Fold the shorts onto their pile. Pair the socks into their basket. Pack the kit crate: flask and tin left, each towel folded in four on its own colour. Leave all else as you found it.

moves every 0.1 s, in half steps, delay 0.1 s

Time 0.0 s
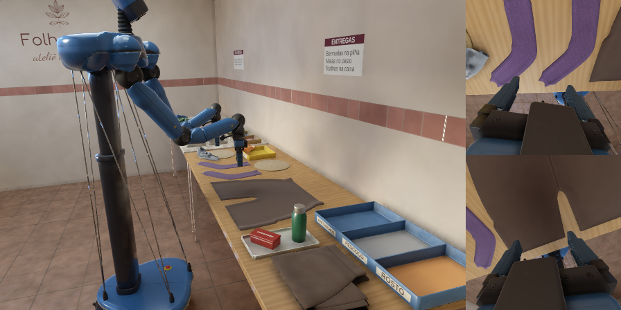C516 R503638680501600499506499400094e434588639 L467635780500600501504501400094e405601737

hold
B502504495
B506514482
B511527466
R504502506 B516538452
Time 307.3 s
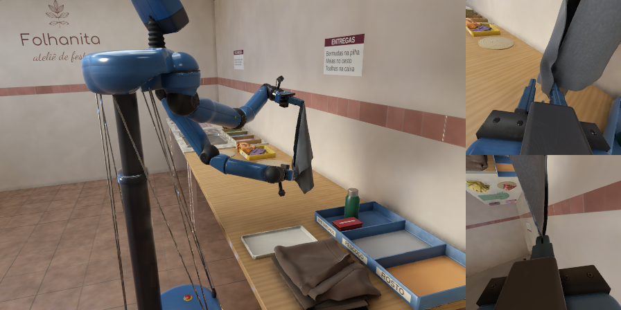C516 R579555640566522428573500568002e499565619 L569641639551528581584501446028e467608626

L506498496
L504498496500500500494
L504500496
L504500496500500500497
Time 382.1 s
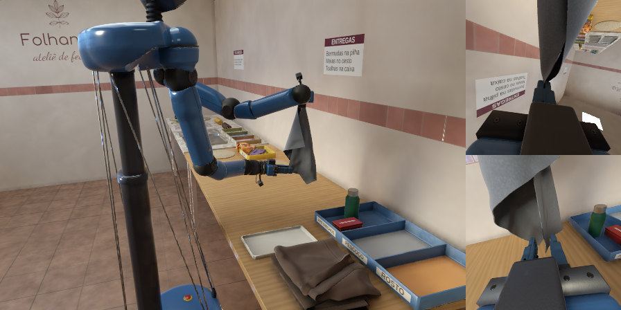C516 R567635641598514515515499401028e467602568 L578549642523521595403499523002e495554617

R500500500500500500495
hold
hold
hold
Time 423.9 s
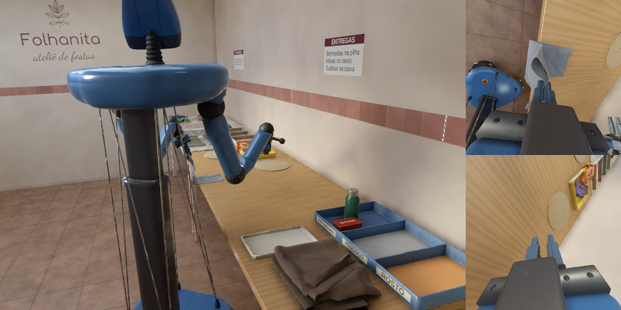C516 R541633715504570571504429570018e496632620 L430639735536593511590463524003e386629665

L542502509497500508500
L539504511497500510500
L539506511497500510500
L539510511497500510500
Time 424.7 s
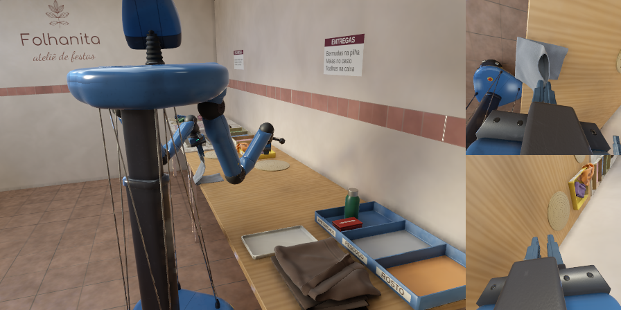C516 R542633715504570571504429570018e496632620 L449644740520598506594479525003e400621674

L532524506497500512500
L528524504497500510500
L526526504499500510500
L526528508499500510500
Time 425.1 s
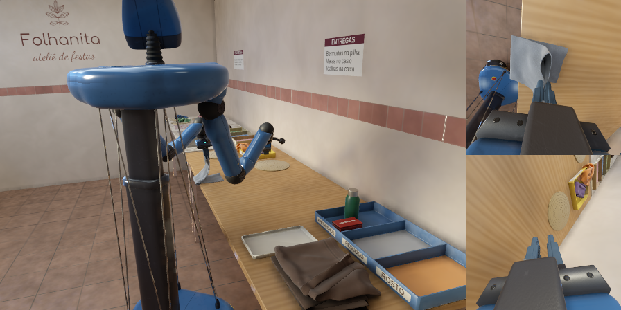C516 R542633715504570571504429570018e496632620 L455649741513599503596487526003e405618676

L526532508497500510500
L526530506497500510500
L522530505497500510500
L520528503497500508500
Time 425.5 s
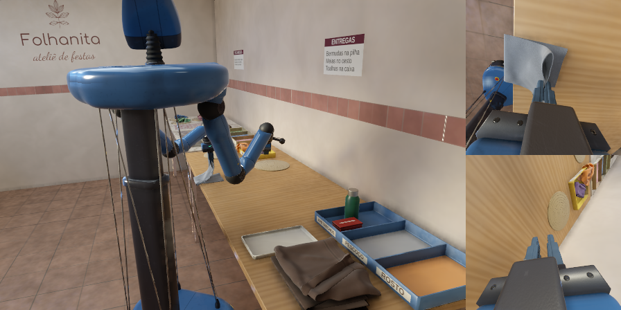C516 R542633715504570571504429570018e496632620 L461656743505600502596495526003e410613678

L516522503500500506500
L512518505500500506500
L506510502
hold
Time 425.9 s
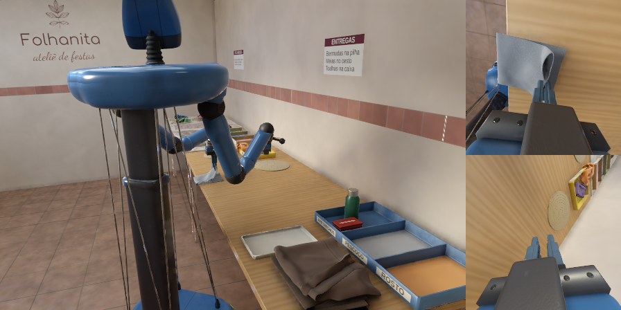C516 R542633715504570571504429570018e496632620 L465662744499600500597501526003e414608681

hold
hold
hold
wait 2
L504506502
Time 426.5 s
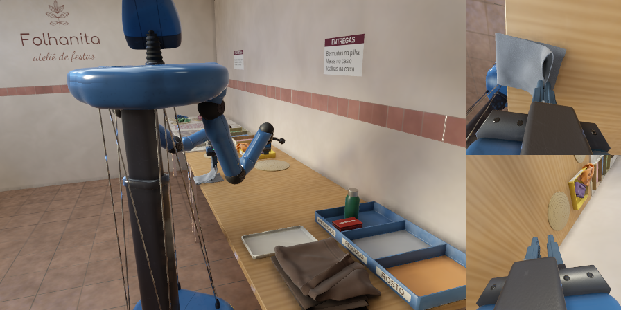C516 R542633715504570571504429570018e496632620 L465662744499600500597501526003e415608681

L506512502500500502500
L510516505500500504500
L512520505
L512520505500500504500
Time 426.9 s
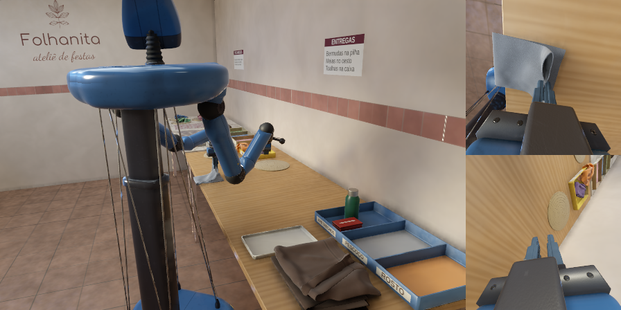C516 R541633715504570571504429570018e496632620 L466665744497600500597503526003e416606682

L510520505498500504500
L508520503
L504520500500500502500
L502520500500500504500
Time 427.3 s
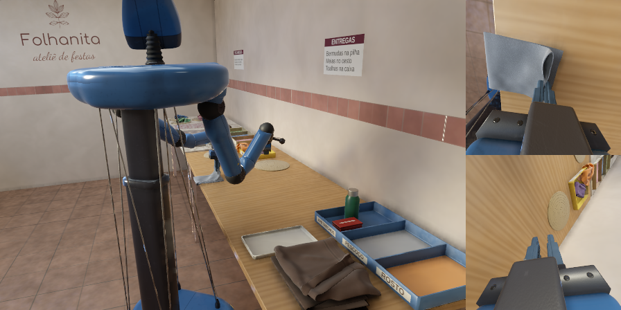C516 R542633715504570571504429570018e496632620 L468670745495600498596505526003e420600685

L504516500500500504500
L502514500
L502516500500500502500
L500516498
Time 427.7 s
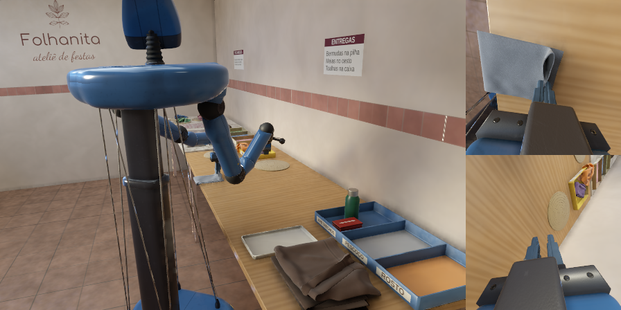C516 R542633715504570571504429570018e496632620 L469674745493600498596508526003e422595687

L502510498500500502500
L500506498
hold
hold
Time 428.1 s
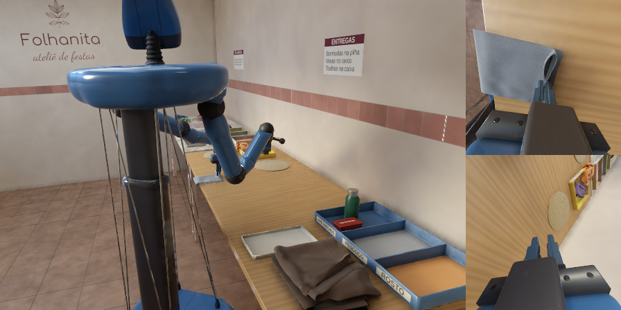C516 R542633715504570571504429570018e496632620 L469677745491600498596509526003e425589690

hold
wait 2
L500500500500500500514
L500498500500500498505
L500496500500500498508
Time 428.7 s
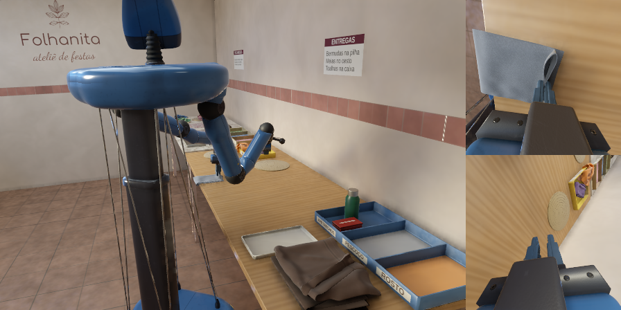C516 R542633715504570571504429570018e496632620 L469677745491600498596509526003e425589690

L500498500502500496500
L502498502502500494511
L502500500503500492500
L506496500503500492506
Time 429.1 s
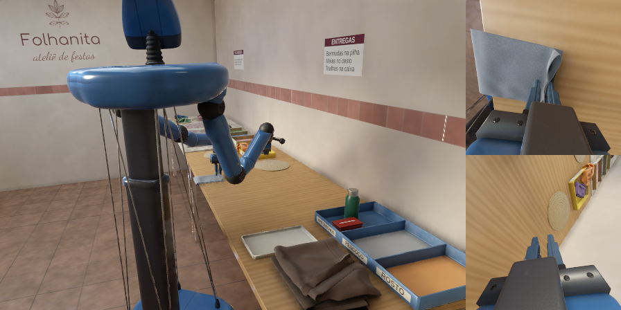C516 R542633715504570571504429570018e496632620 L469676745494600499596506526017e422595687

L506498500503500492500
L506496500503500492505
L504496500501500492500
L506494500501500492503
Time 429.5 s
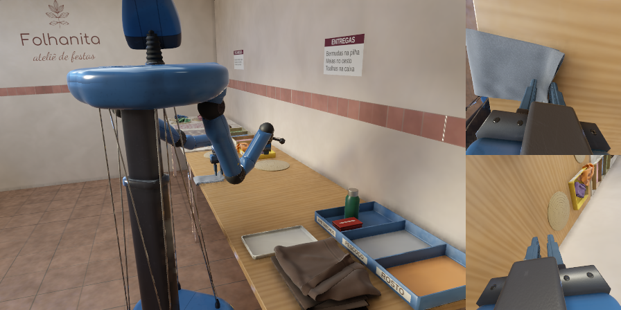C516 R542633715504570571504429570018e496632620 L471676745501600501597499526028e419601684

L508494503503500490500
L510498505503500490503
L514500505503500490500
L518498505505500490503
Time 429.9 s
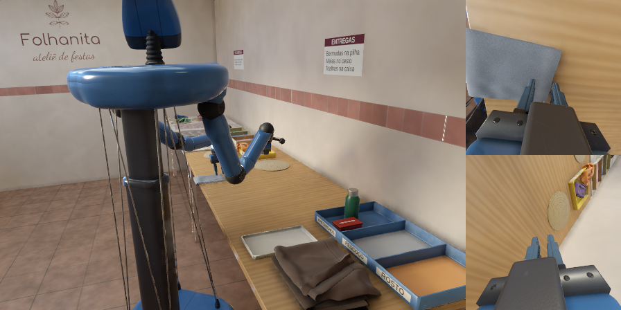C516 R542633715504570571504429570018e496632620 L472675746508600502596492526034e417604683

L520498503505500490500
L520496503503500490500
L516498505503500490500
L514498505503500490505
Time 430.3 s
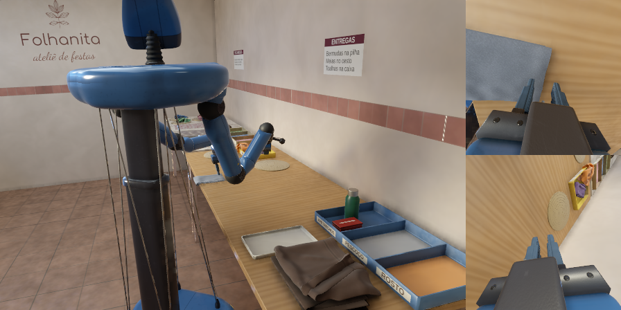C516 R542633715504570571504429570018e496632620 L477674747515599505595484526037e417605683

L512498503501500492500
L508496503500500494500
L504490502502500496500
L502482500502500496500
